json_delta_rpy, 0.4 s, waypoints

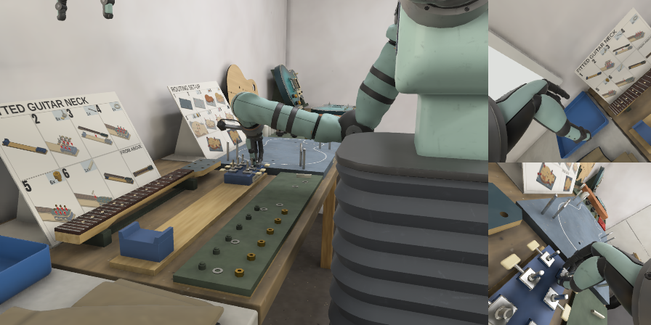R 444 -366 38, -4 -1 -100, 1 -100 1, 15, tips 13 25 105, 18 52 105, 4 53 106. L 508 255 400, 0 0 -100, -100 0 0, 47, tips 13 2 104, 12 -80 105, 5 -36 62. Base. Camera 77 774 329, 32 -92 -24, -94 -33 0

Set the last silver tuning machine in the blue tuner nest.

{"right": {"position": {"x": 0.1, "y": 0.1, "z": -2.5}, "rotation": {"roll": 0.3, "pitch": 0.2, "yaw": -0.4}, "grip": 0.00, "thumb": {"thumb_x": 0.8, "thumb_y": 17.0, "thumb_z": -5.2}, "index": {"index_x": -0.5, "index_y": -10.5, "index_z": -3.7}, "middle": {"middle_x": 0.1, "middle_y": -6.4, "middle_z": -2.4}}, "left": {"position": {"x": 0.1, "y": 0.1, "z": -0.1}, "thumb": {"thumb_x": 0.1, "thumb_y": -0.1, "thumb_z": 0.0}, "index": {"index_x": 0.1, "index_y": 0.5, "index_z": 0.0}, "middle": {"middle_x": 0.0, "middle_y": 0.0, "middle_z": 0.1}}, "base": {"forward": 0.1, "left": 0.1, "turn_left": 0.0}}
